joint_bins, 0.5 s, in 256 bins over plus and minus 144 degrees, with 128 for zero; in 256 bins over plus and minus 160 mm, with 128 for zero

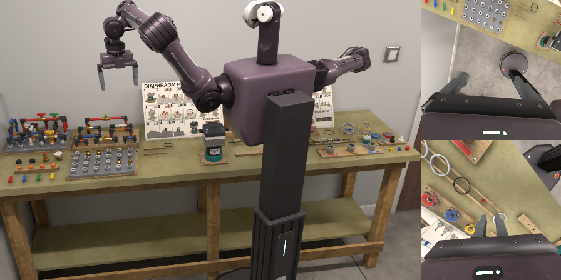R joints 100 78 -124 110 -67 -5 87, 379 -385 117, -1 1 -100, -54 84 1, 19. L joints 17 146 -11 107 -84 54 96, 314 465 498, 0 0 -100, 0 -100 0, 110. Torso joints 860. Base. Camera -1135 756 1064, 80 -36 -49, -41 -91 0

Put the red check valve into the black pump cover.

126 129 126 124 132 128 126 43 128 128 128 128 128 128 128 255 127 128 128 128
